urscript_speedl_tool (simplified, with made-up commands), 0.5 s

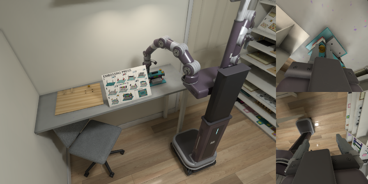R 935 765 1474, 1 100 0, 94 -1 34, 94. L 46 979 1463, -1 100 0, 54 0 84, 23. Base. Camera 1094, -3 65 76, 100 5 0

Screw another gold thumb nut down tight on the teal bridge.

right: speedl(in_tool([0.000, 0.000, 0.000, 0.00, 0.00, 0.00]), a=5)
right: rq_move(1)
left: speedl(in_tool([0.001, 0.001, -0.002, 0.00, 0.01, 0.90]), a=5)
left: rq_move(201)
set_base([0.000, 0.000, 0.000])
